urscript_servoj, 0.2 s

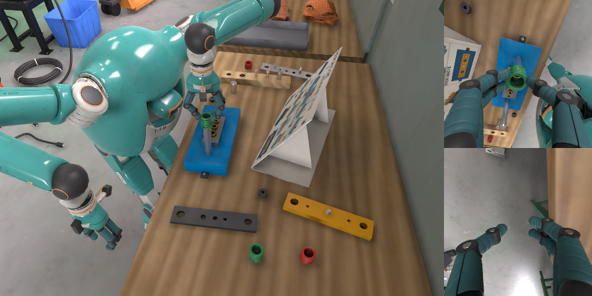R joints 73 129 -64 130 109 -66 6, 314 -444 53, 0 0 -100, 96 27 0, 35, tips 0 -27 146, 12 25 147, -12 25 146. L joints 140 40 -76 105 -61 90 -48, 351 -42 204, 1 1 -100, -82 -57 -1, 26, tips 0 22 145, 12 -20 146, -12 -24 146. Torso joints 405. Base. Camera 801 -593 784, -41 57 -71, 82 57 -1
servoj([1.2719, 2.2509, -1.1117, 2.2642, 1.9015, -1.1468, 0.1133]) # right
rq_move(184) # right
set_thumb([0.000, -0.027, 0.146]) # right
set_index([0.012, 0.025, 0.147]) # right
set_middle([-0.012, 0.025, 0.146]) # right
servoj([2.4397, 0.6949, -1.3248, 1.8400, -1.0591, 1.5730, -0.8428]) # left
rq_move(202) # left
set_thumb([0.000, 0.022, 0.145]) # left
set_index([0.012, -0.020, 0.146]) # left
set_middle([-0.012, -0.024, 0.146]) # left
set_torso([0.405])
set_base([0.000, 0.000, 0.0000])

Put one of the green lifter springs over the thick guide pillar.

set_index([0.012, 0.026, 0.147]) # right
servoj([2.4159, 0.6900, -1.3384, 1.8661, -1.0873, 1.5472, -0.8284]) # left
rq_move(231) # left
set_thumb([0.000, 0.010, 0.141]) # left
set_index([0.012, -0.014, 0.144]) # left
set_middle([-0.012, -0.011, 0.142]) # left
set_base([0.000, 0.000, 0.0002])
